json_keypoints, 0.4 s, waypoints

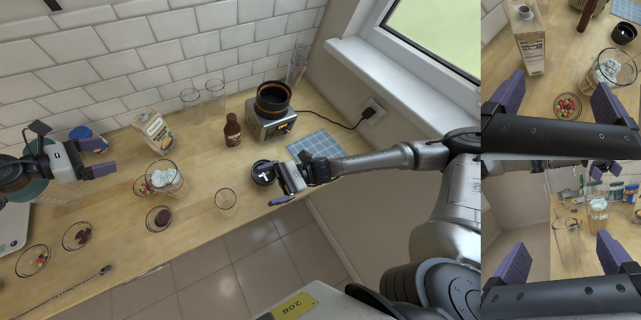R 322 -155 165, 10 99 6, 99 -10 0, 94. L 582 245 212, 25 -82 -51, -96 -29 0, 94. Camera 218 -26 618, 42 -18 -89, -40 -91 0
{"right": {"points": [310.0, -274.0, 157.4, 265.6, -149.1, 165.2, 378.9, -160.7, 165.0]}, "left": {"points": [552.5, 343.5, 273.3, 527.5, 228.3, 212.1, 636.7, 261.2, 211.8]}}

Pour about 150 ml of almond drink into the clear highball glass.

{"right": {"points": [308.8, -273.0, 157.4, 265.4, -147.7, 164.6, 378.6, -160.2, 164.6]}, "left": {"points": [555.0, 335.6, 208.8, 558.3, 209.4, 167.3, 658.7, 263.3, 168.1]}}
